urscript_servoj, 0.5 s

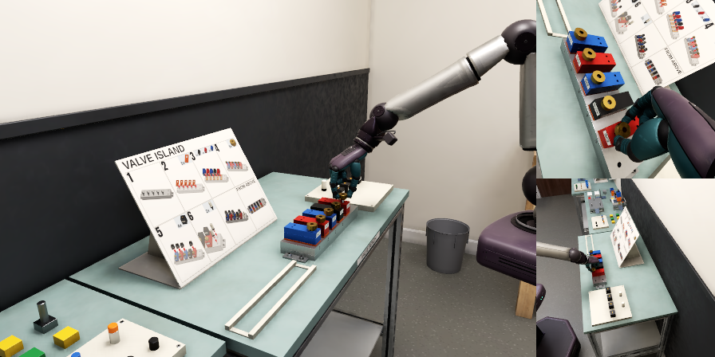R joints -26 17 4 104 36 32 -60, 449 307 91, 1 0 -100, 45 89 0, 9, tips 15 31 124, 15 66 125, 6 45 63, -10 43 56, -22 42 50. Torso joints 548. Base. Camera -296 1109 472, 77 -56 -29, -60 -80 -3
servoj([-0.4552, 0.2914, 0.0743, 1.8197, 0.6197, 0.5519, -1.0433])
rq_move(232)
set_thumb([0.015, 0.031, 0.124])
set_index([0.015, 0.066, 0.125])
set_middle([0.006, 0.045, 0.063])
set_ring([-0.010, 0.043, 0.056])
set_little([-0.022, 0.042, 0.050])
set_torso([0.548])
set_base([0.000, 0.000, 0.0000])

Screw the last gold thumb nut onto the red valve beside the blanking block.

servoj([-0.4383, 0.2998, 0.0892, 1.8342, 0.6486, 0.5304, -1.0792])
rq_move(255)
set_thumb([0.016, 0.044, 0.120])
set_index([0.017, 0.054, 0.122])
set_middle([0.006, 0.045, 0.062])
set_little([-0.021, 0.042, 0.050])
set_base([0.000, 0.000, 0.0002])
